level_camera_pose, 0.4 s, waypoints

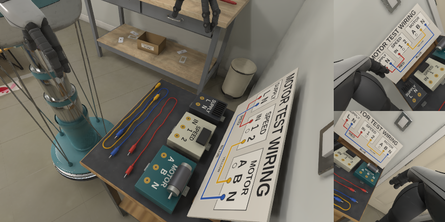R -232 241 331, 0 100 0, 78 0 -63, 96, tips 15 -12 123, 21 106 124, 4 106 125. L 87 237 533, 0 100 0, -78 0 63, 96, tips 15 12 123, 21 -106 124, 4 -106 125. Base. Camera 579, 5 77 64, 100 -7 0
R442560333500600500578500437096t500500500i500500500m500500500 L522559383500600500422500563096t500500500i500500500m500500500 B500500500

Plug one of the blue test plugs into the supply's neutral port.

L521559383 B533534476
